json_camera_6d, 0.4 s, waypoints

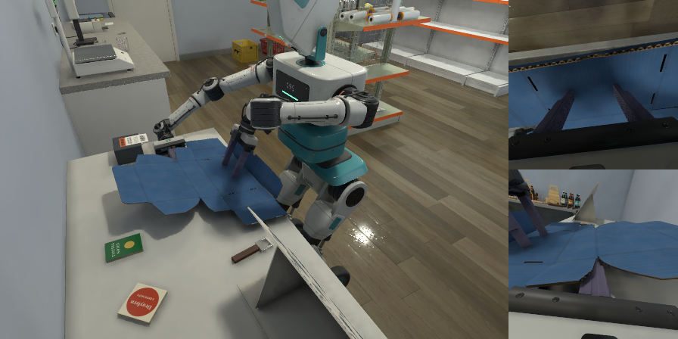R -297 -10 1246, 46 64 -61, -88 27 -38, 0. L -97 -5 1237, -40 85 34, 47 50 -72, 85. Base. Camera 1522, -1 -81 -58
{"right": {"position": [-0.297, -0.010, 1.246], "rotation": [0.076, -0.717, -0.693, -0.883, 0.274, -0.381], "gripper": 0.000}, "left": {"position": [-0.097, -0.005, 1.237], "rotation": [0.787, 0.132, 0.602, 0.469, 0.505, -0.724], "gripper": 0.085}, "base": [0.000, 0.000, 0.000]}

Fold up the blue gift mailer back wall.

{"right": {"position": [-0.295, -0.012, 1.246], "rotation": [0.069, -0.715, -0.695, -0.877, 0.289, -0.384], "gripper": 0.000}, "left": {"position": [-0.096, 0.002, 1.241], "rotation": [0.794, 0.132, 0.593, 0.461, 0.504, -0.730], "gripper": 0.085}, "base": [0.000, 0.000, 0.000]}
